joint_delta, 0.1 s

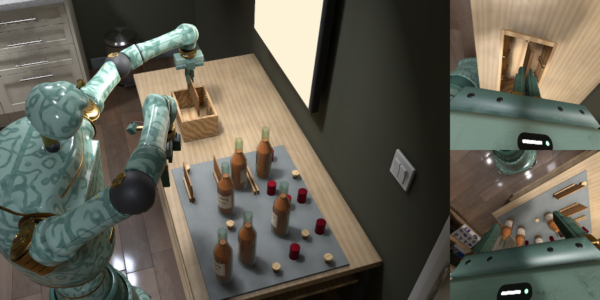R joints 135 5 -96 98 158 -101 119, 346 45 1180, 0 0 -100, 0 100 0, 110. L joints 64 80 -45 57 120 -121 -60, 381 698 1013, -1 0 -100, 97 26 -1, 4. Torso joints 334. Base. Camera 499 -908 2161, 1 72 -69, 100 -2 -1

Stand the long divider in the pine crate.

L495498500497497509494496 B500500500
